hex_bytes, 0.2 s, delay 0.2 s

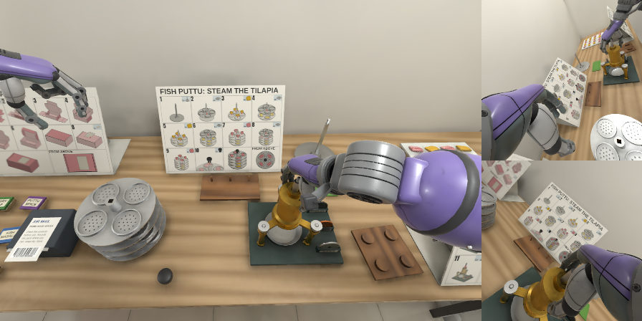R 126 418 274, 0 100 0, -30 0 95, 58, tips 16 10 125, 23 85 125, 6 82 125, -10 43 55. L -356 258 352, 0 100 0, -77 0 -64, 52, tips 15 -13 125, 24 -80 125, 6 -80 125, -10 -40 66. Base. Head 0 48. Camera 622, 0 74 67, 100 0 0

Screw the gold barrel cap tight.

8048028008028009768CC8127E980980080080080181080180080080080080080080080080075C800800800800800800800800800800800800800800800800800
